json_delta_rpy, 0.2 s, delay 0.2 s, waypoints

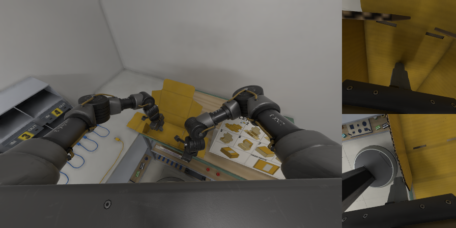R 321 -93 56, 5 9 -99, 91 -41 1, 0. L 509 60 26, -10 -23 -97, 91 -41 0, 0. Base. Head -1 54. Camera 120 -2 758, 58 -1 -81, -2 -100 0

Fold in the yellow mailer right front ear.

{"right": {"position": {"x": 7.0, "y": -3.5, "z": 0.1}, "rotation": {"roll": 0.0, "pitch": 0.8, "yaw": -0.1}}, "left": {"position": {"x": 0.3, "y": 1.0, "z": -6.9}, "rotation": {"roll": 0.4, "pitch": -0.3, "yaw": 0.5}}, "base": {"forward": 0.2, "left": 0.0, "turn_left": 0.0}}
